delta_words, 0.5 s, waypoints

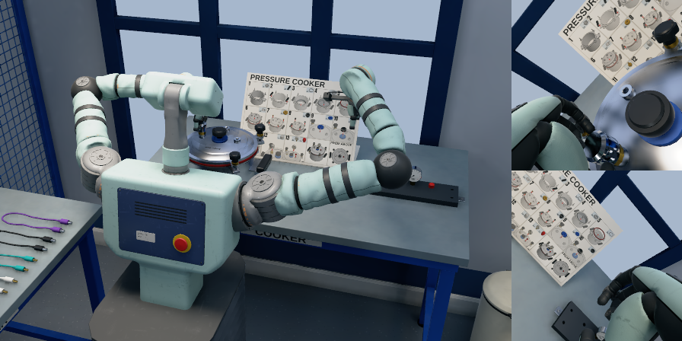R 274 781 1526, 0 100 0, 29 0 96, 19, tips 13 17 91, 14 62 91, 5 36 63. L -182 869 1696, 0 100 0, -26 0 -96, 25, tips 13 -13 91, 13 -64 92, 6 -37 55. Base. Camera 1924, -1 52 85, 100 1 0

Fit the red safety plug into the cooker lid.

R right 25 down 19 away 8 cw 4 close 4t500502500i500499500m500500499 L left 8 up 27 away 2 open 1t500500500i500498500m500500507 B500500500
